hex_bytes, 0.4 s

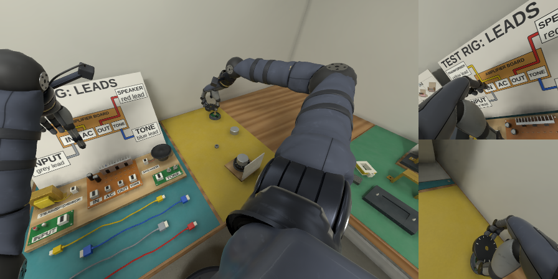R 7 402 665, 0 100 -1, -76 0 65, 50, tips 15 15 124, 24 80 126, 6 81 125, -10 42 56, -22 41 51. L -380 291 329, 0 100 0, 78 0 -62, 96, tips 15 12 123, 21 -106 124, 4 -106 125, -13 -107 122, -28 -104 102. Camera 481, 0 68 73, 100 0 0

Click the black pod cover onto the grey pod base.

6CB7EA87D8027FF620A22800800800800800800800800800800800800800800800800800800800800800000800800800800800800800800800800800800800800800
